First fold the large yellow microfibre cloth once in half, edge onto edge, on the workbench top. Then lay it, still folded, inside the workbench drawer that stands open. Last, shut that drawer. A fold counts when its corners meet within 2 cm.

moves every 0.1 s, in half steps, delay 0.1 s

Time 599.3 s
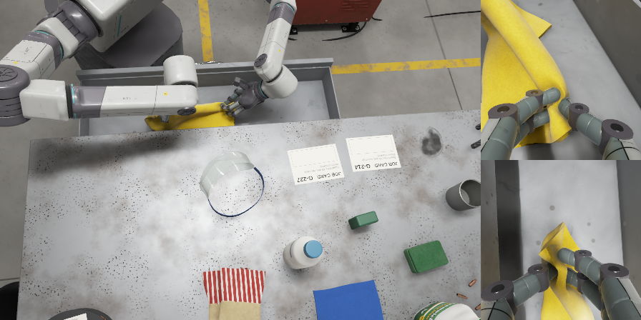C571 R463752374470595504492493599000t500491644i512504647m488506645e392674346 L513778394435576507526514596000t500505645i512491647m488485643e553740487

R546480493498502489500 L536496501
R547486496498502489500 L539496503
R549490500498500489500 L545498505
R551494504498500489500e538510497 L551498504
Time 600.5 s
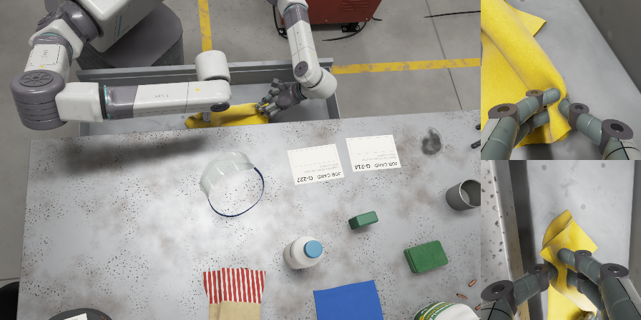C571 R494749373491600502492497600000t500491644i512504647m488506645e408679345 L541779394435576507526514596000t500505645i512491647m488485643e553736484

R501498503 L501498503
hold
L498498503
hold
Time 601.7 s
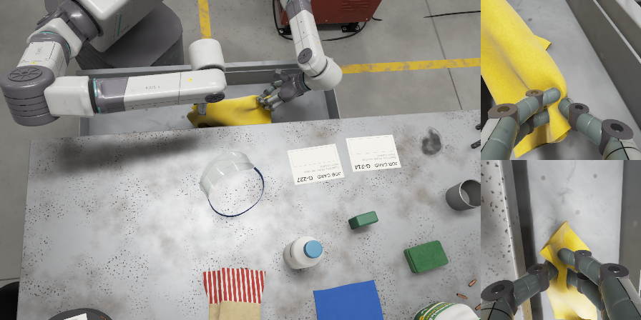C571 R488738375490600502492497600000t500491644i512504647m488506645e403675346 L539762395435576507526514596000t500505645i512491647m488485643e554729485

R470448511e488492504 L484418501
R468450512501500503500e487494501 L483420503e497450491
R469450510499500504500e488492504 L483420503e497444493
R465452508499500504500e487492505 L479420505e494454491
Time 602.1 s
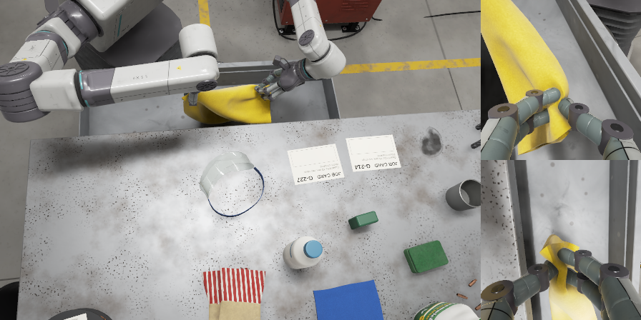C571 R482727377488599503492496600000t500491644i512504647m488506645e399673347 L536745395435576507526514596000t500505645i512491647m488485643e554719484

R462458506501500506500e482496502 L472428505e494470488
R456462501e474500499 L462426503e494470488
R450472499501500503500 L453434504e494474491
R445474499501500503500 L448434505
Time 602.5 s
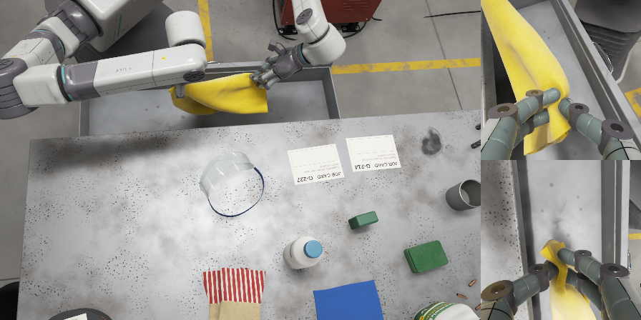C571 R474720377486599503492495600000t500491644i512504647m488506645e394672347 L530732395435576507526514596000t500505645i512491647m488485643e554714484

R443474497499500504500 L445436506
R440480495 L441442505
R437484496499500504500 L437454503
R431490494 L430470503
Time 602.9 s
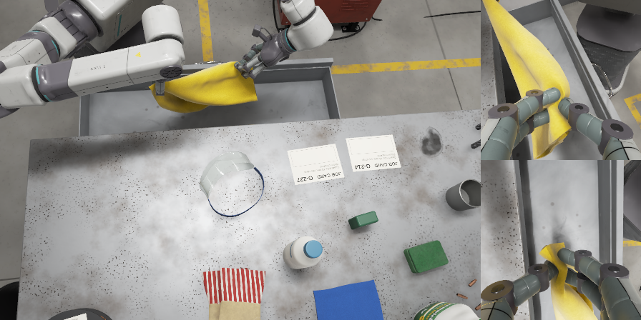C571 R462716376484599503492495600000t500491644i512504647m488506645e384674347 L518719396435576507526514596000t500505645i512491647m488485643e553708483

R425494492501500503500e441520498 L423484506e496492495
R422496490502500504500e436520505 L421492506e496494495
R418498492501500506500e434522508 L418494507e497496491
R424500494e441528505 L423498506e497510483
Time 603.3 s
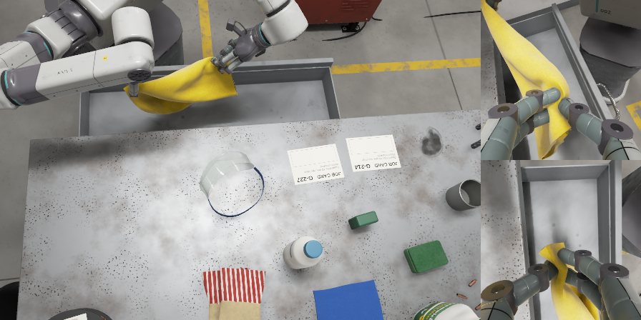C571 R445716374481598504492494599000t500491644i512504647m488506645e369678347 L501716397435576507526513596000t500505645i512491647m488485643e552706482

R431498494e444528507 L429498504e494514481
R447498495e459524506 L444498503
R464498499499500504500 L463496504
R483498500 L484498506
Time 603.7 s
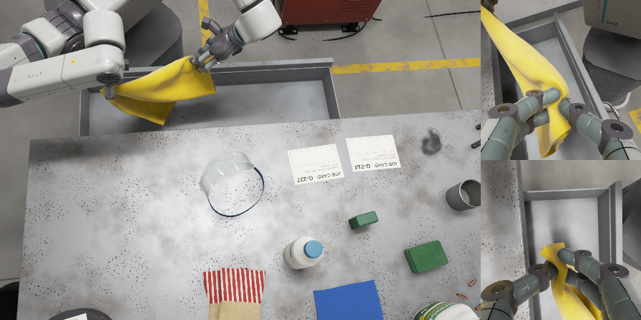C571 R432716373480598504492494599000t500491644i512504647m488506645e356685349 L487717397436576507526513596000t500505645i512491647m488485643e551707480

hold
hold
L499496502
hold
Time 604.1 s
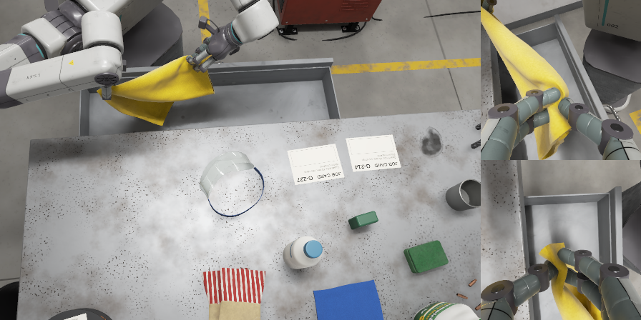C571 R431716373479598504492494599000t500491644i512504647m488506645e355686349 L486717398435576507526514596000t500505645i512491647m488485643e551707479

hold
hold
hold
hold
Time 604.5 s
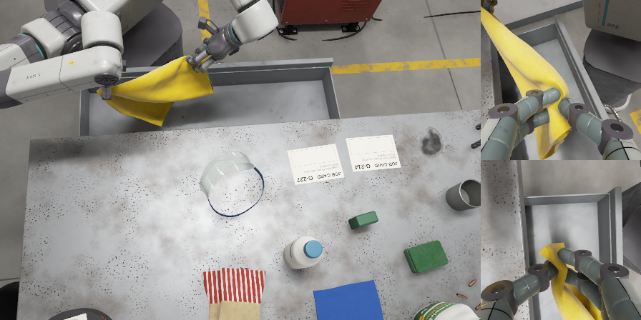C571 R431716373479598504492494599000t500491644i512505647m488506645e355686349 L486717397435576507526514596000t500505645i512491647m488485643e551707479

hold
hold
hold
hold
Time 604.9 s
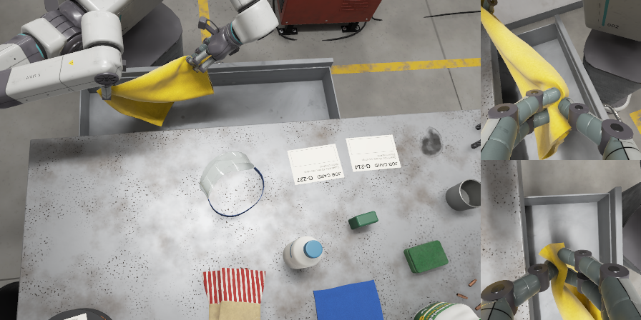C571 R431716373479598504492494599000t500491644i512505647m488506645e355686349 L486717397435576507526514596000t500505645i512491647m488485643e551707479

hold
hold
hold
hold
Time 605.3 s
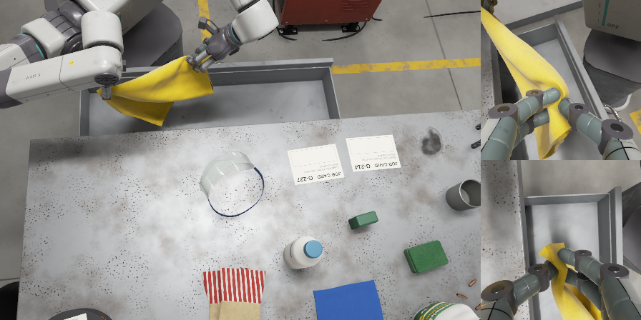C571 R431716373479598504492494599000t500491644i512505647m488506645e355686349 L486717397435576507526514596000t500505645i512491647m488485643e551707479

hold
hold
hold
hold
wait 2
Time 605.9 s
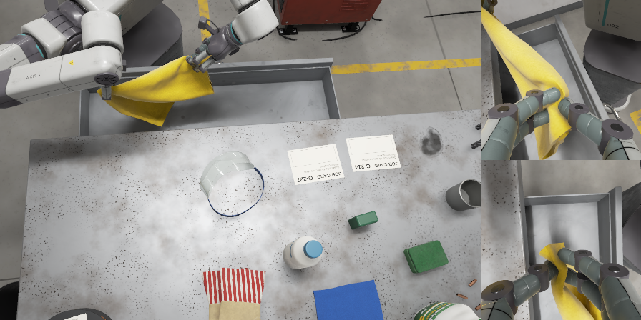C571 R431716373479598504492494599000t500491644i512505647m488506645e355686349 L486717397435576507526514596000t500505645i512491647m488485643e551707479

hold
hold
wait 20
R502502518 L497500522
R502506536 L497506544
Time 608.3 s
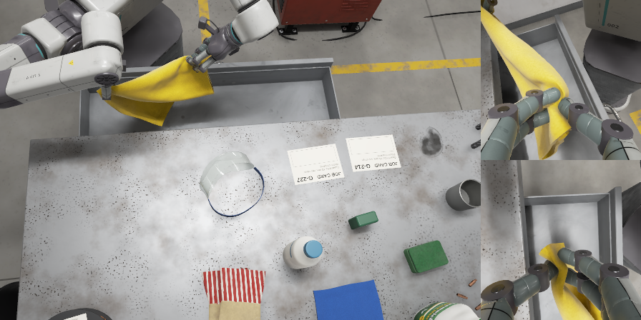C571 R431717374479598504492494599000t500491644i512505647m488506645e356686349 L486717399435576507526513596000t500505645i512491647m488485643e551707480

R505510549 L497508561
R506514558 L497510571
R506516558 L496512573e521514558
R506516551 L497514564e517510553
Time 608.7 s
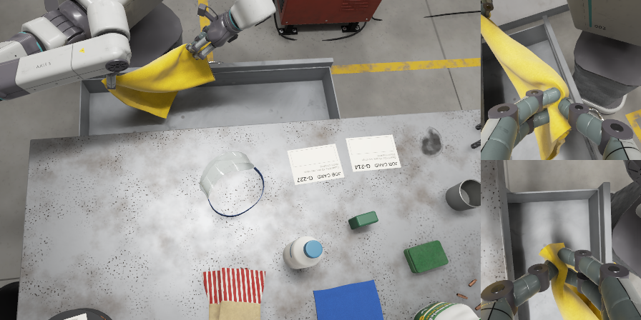C571 R432720383479598504492494600000t500491644i512505647m488506645e357682350 L486719411435576506526514596000t500505645i512491647m488485643e555710489

R512522528 L507518532
R520530502 L517524500
R526534479 L525528474
R528536470 L531532463500502500500
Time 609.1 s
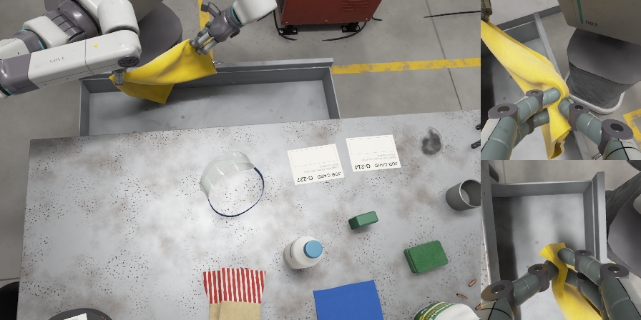C571 R436725387478598504492494599000t500491644i512505647m488506645e361679350 L488724415435576507526514596000t500505645i512491647m488485643e558712496

R526536469 L533532459
R526534469 L530530460
R526534469498500499500e522508486 L530530460e492510473
R528534470 L530532460
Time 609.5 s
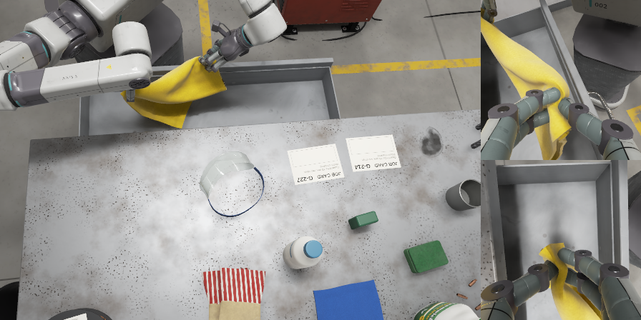C571 R442735379478598504492494599000t500491644i512505647m488506645e365681347 L496733404435575507527514595000t500505645i512491647m488485643e556716490

R529534472 L533530459
R531528476 L534532461
R533518484499500497500 L538532466
R538508490 L538532470
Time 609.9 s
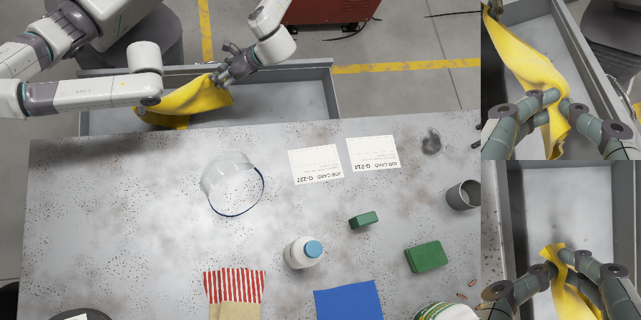C571 R448741373479598504492494599000t500491644i512505647m488506645e369680346 L502739396435576507527514595000t500505645i512491647m488485643e555719485

R539504493498500496500 L540532470
R539502493 L542532468e488508472
R539504493499500497500 L542532471e486506471
R539504493499500497500 L540532470e484508470
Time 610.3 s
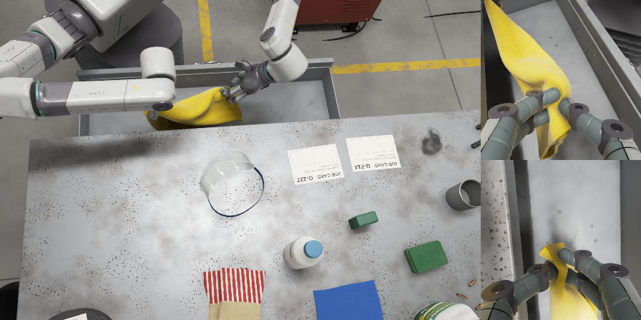C571 R458743370480598503492495600000t500491644i512505647m488506645e378676346 L512747388435576507527514595000t500505645i512491647m488485643e552721479

R539504493 L540532470e482510466
R539504493499502497500 L538532470e480510462
R533502494 L533524474e479506466
R525500495499500497500 L525520481
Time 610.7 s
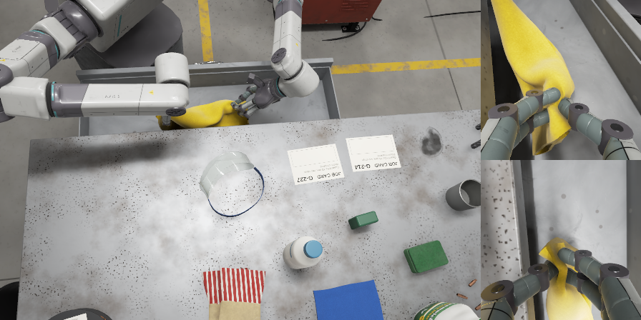C571 R466744368482598504492495600000t500491644i512505647m488506645e385674346 L520755381435575507526514595000t500505645i512491647m488485643e548723472

R512498501 L513508492
L504502501
R501496503
hold
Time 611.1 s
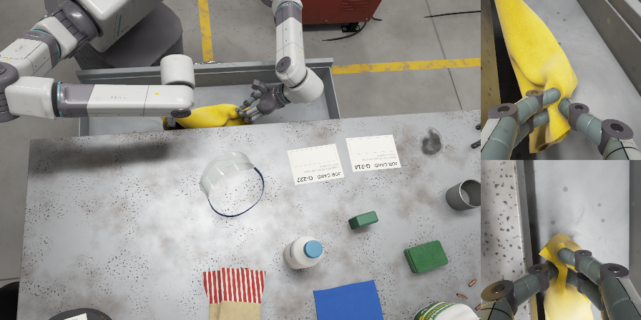C571 R468745368482598503492495600000t500491644i512505647m488506645e386674346 L522756379435576507526514595000t500505645i512491647m488485643e547723471

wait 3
L498496503
Lm500494504
Lm500483504
Lm500483504
Lm500485501
